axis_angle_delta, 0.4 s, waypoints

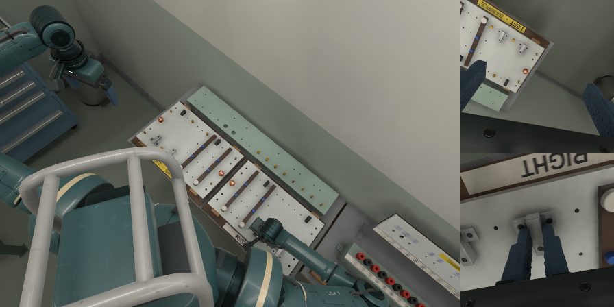R 244 -254 16, 5 -2 -100, 32 95 0, 14. L 339 362 444, 0 0 -100, 0 100 0, 110. Base. Camera 67 -99 1047, 40 8 -91, 39 -92 9

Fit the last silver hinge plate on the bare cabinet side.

right position: 0.0 0.0 -1.0; gripper: 0.0
base: 0.0 0.0 0.0
